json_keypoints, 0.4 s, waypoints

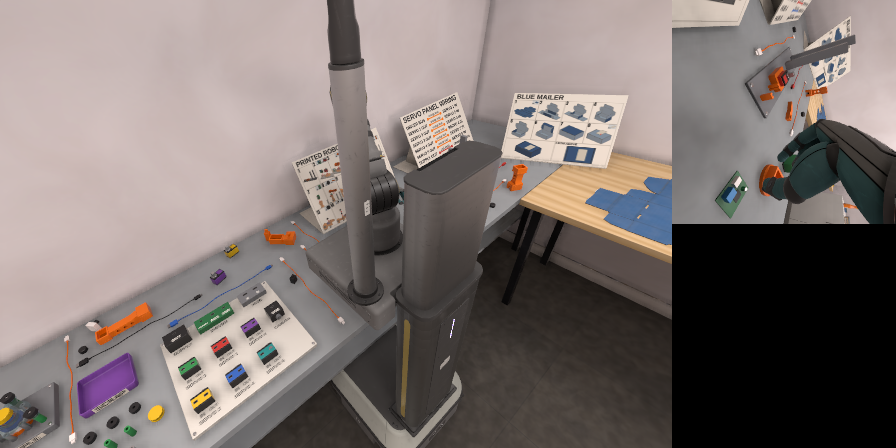R 192 -248 79, -46 8 -88, -20 -98 2, 15, tips 13 20 105, 13 58 105, 6 37 62. Base. Camera -443 466 785, 66 -43 -62, -62 -78 -11
{"arm": {"points": [247.9, -257.7, 184.8, 195.8, -231.3, 78.6, 188.7, -265.2, 79.2], "thumb": [12.6, 20.3, 104.6], "index": [12.9, 58.1, 105.1], "middle": [5.6, 37.1, 62.3]}, "base": [0.0, 0.0, 0.000]}

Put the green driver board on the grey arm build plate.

{"arm": {"points": [224.0, -246.7, 179.2, 191.3, -217.0, 66.2, 169.4, -244.3, 70.9], "thumb": [12.7, 20.5, 104.6], "index": [13.0, 58.2, 105.4], "middle": [5.5, 37.0, 62.4]}, "base": [0.0, -0.1, 0.000]}
